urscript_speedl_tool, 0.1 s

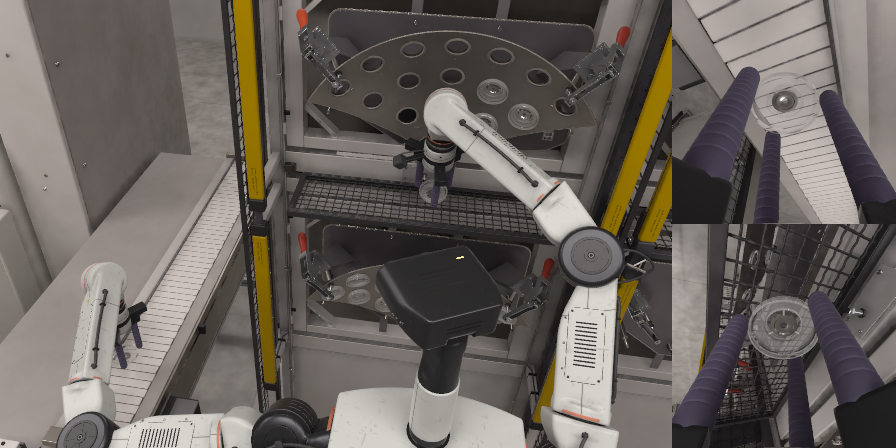R 241 736 1148, 5 95 30, -84 -12 53, 63. L -519 1156 1011, 0 100 0, -96 0 28, 64. Camera 1236, 1 59 81, 100 -2 0

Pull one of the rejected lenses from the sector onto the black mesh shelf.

speedl(in_tool([0.011, -0.022, 0.084, 0.12, 0.32, 0.06]), a=5) # right
rq_move(152) # right
speedl(in_tool([-0.004, 0.001, 0.002, 0.00, 0.00, 0.00]), a=5) # left
rq_move(152) # left
